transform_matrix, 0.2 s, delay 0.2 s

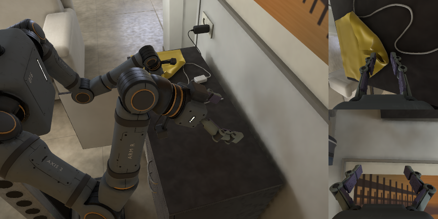R 598 -299 1265, 85 0 -53, -1 100 0, 106. L 562 306 913, 31 41 -86, -5 -90 -44, 40. Camera 388 -619 1671, 13 67 -73, 98 -21 -1
right matrix: -0.531 -0.006 0.848 0.598 -0.007 1.000 0.003 -0.299 -0.848 -0.005 -0.531 1.265; gripper: 0.106
left matrix: 0.948 -0.049 0.314 0.562 -0.181 -0.895 0.407 0.306 0.261 -0.443 -0.857 0.913; gripper: 0.040

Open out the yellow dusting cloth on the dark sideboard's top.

right matrix: -0.530 -0.006 0.848 0.598 -0.008 1.000 0.002 -0.299 -0.848 -0.005 -0.530 1.265
left matrix: 0.900 -0.178 0.398 0.563 -0.321 -0.889 0.327 0.320 0.296 -0.422 -0.857 0.957
